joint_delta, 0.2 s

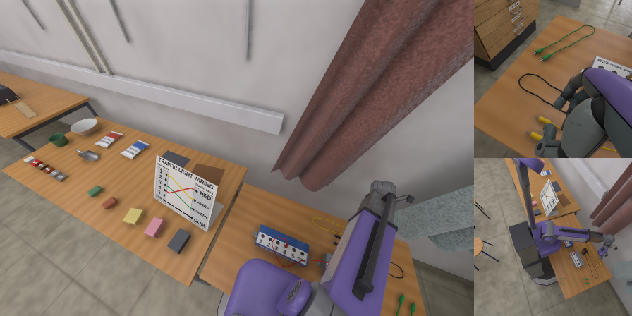R joints 24 79 111 -32 -92 166, 526 -346 149, 25 -45 -86, -97 -9 -24, 8, tips 17 28 104, 18 67 105, 6 36 86, -8 31 78, -18 33 70. Torso joints 709. Base. Head 23 49. Camera 28 201 927, 61 26 -75, 39 -92 0

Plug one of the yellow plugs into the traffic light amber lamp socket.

R492461531487491507500t500499500i500500500m500500500r500500499l500500500 E500500
